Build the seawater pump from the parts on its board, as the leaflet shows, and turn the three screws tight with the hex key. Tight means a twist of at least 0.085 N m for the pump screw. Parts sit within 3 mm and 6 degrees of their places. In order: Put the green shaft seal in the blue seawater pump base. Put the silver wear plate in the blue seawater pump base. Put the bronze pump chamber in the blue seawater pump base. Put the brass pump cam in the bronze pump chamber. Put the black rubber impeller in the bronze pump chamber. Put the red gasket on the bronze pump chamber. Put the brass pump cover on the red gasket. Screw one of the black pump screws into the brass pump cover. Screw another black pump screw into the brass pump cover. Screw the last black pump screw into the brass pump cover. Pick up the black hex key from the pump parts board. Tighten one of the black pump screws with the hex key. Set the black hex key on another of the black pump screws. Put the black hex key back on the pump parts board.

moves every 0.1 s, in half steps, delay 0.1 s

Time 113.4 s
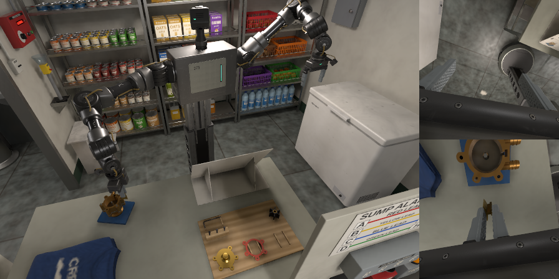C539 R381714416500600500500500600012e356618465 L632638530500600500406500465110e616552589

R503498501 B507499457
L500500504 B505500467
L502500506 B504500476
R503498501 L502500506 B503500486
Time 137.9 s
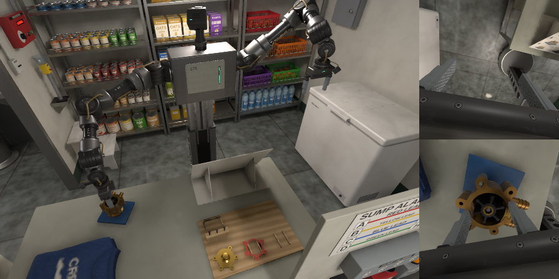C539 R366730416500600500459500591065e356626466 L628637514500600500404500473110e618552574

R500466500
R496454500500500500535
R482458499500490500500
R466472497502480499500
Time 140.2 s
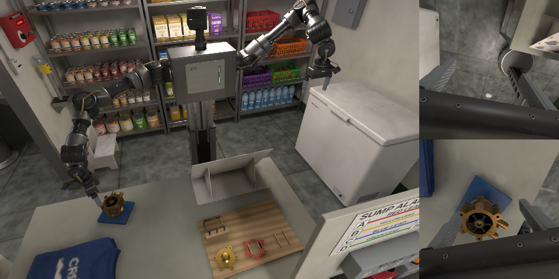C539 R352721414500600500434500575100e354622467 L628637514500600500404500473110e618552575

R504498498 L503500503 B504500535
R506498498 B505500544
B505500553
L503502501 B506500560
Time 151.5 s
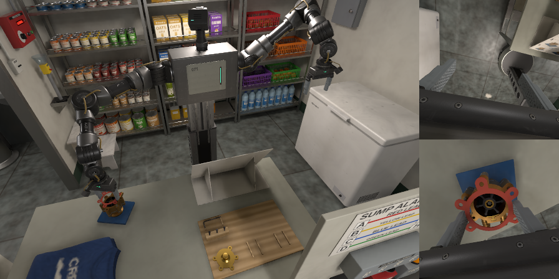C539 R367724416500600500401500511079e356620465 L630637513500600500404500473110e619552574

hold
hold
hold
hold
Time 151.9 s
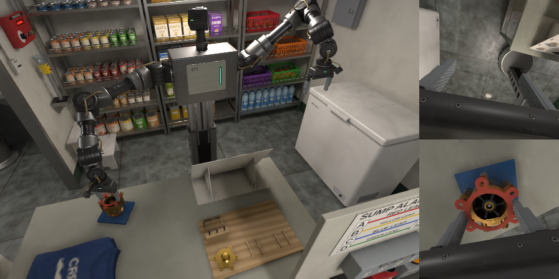C539 R367726415500600500401500511079e356621465 L630637513500600500404500473110e619552574

hold
R498500501
hold
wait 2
R499502503
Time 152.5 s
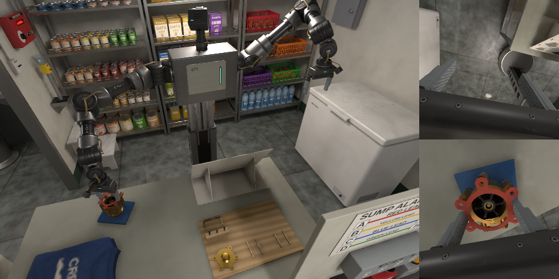C539 R366726415500600500401500511079e356621465 L630637513500600500404500473110e619552573

R499504503
R498506501
R500508500
R500510500
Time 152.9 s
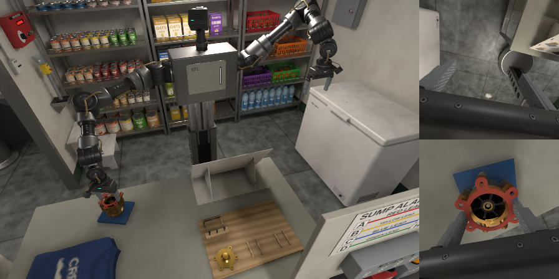C539 R366727416500600500401500511079e356621465 L630637513500600500404500473110e619552573

R500510500
R500510500
R500510500
R498510501
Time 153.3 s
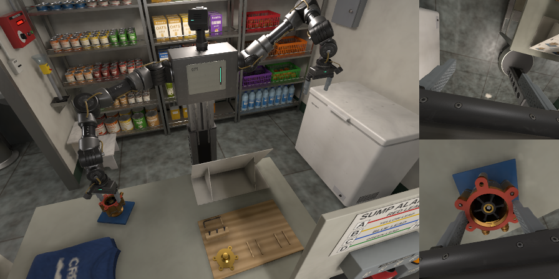C539 R366728416500600500401500510079e356622465 L630637513500600500404500473110e619552573

R498510501
R498510501
R498510501
R498510501
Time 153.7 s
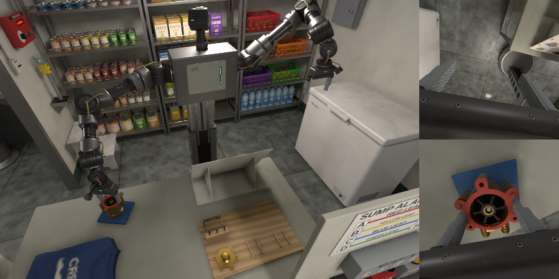C539 R366730415500600500401500511079e357623464 L630637513500600500404500473110e619552574

R498500501
hold
hold
hold
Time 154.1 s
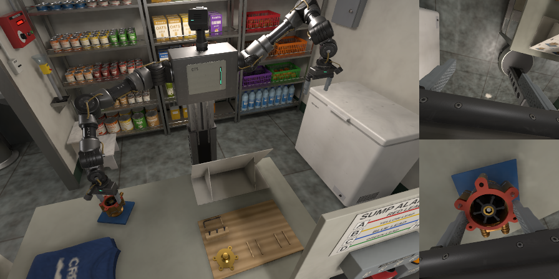C539 R366730415500600500401500511079e357623464 L630638513500600500404500473110e619552574

hold
hold
R498500501500500500514
R497500503500500500510
hold
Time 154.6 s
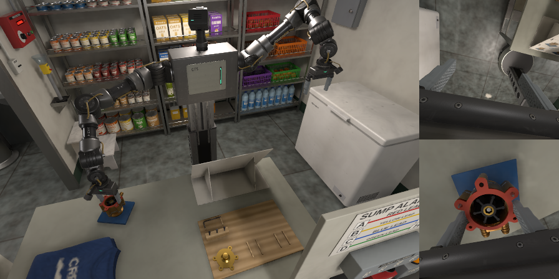C539 R366730415500600500401500511079e357623464 L630637513500600500404500473110e619552573

hold
R502500499
hold
hold
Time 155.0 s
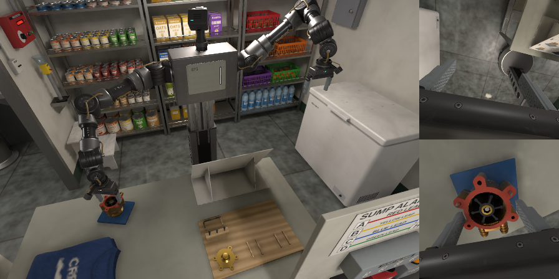C539 R366730416500600500401500511089e357623465 L630637513500600500404500473110e619552573

hold
hold
hold
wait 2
R502500499
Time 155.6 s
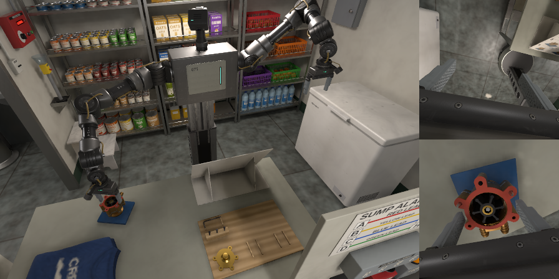C539 R366730416500600500401500511089e357623464 L630637513500600500404500473110e619552573

hold
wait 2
R500494500
R500484500
R498466501
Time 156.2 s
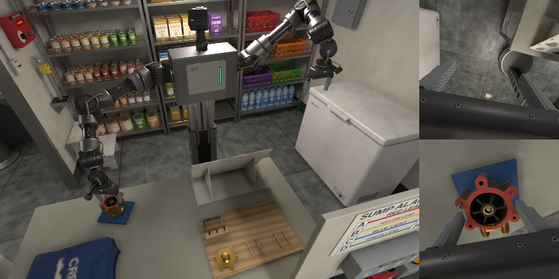C539 R366729416500600500401500511089e357623465 L630637513500600500404500473110e619552573

R495454498500502500460
R475458487500506500460
R456474473500510500460
R445488469501512502461
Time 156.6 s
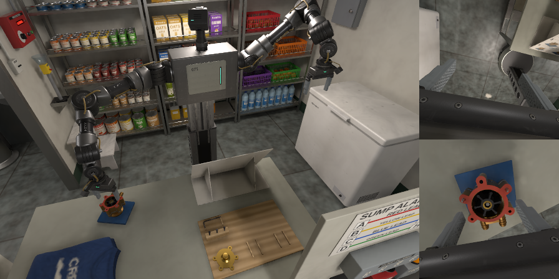C539 R365722415500600500401500512083e355620466 L630637513500600500404500473110e619552573

R450498469501510502500
R463502479500508500500
R477502488500506500500
R491500495
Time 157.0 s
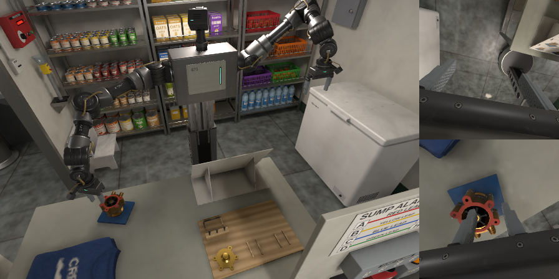C539 R355721409500600500402500519044e358621463 L630637513500600500404500473110e619552574

hold
R500498500
hold
hold
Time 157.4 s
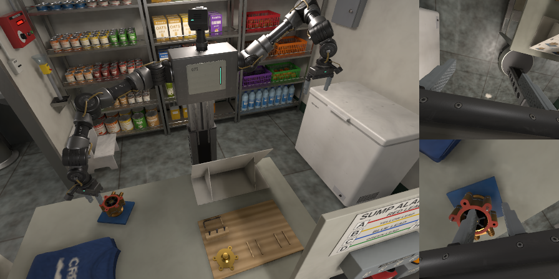C539 R354721409500600500402500520044e359621462 L630637513500600500404500473110e619552573

B500500503
B501500511
B503500522
R504498498 L503500503 B504500535
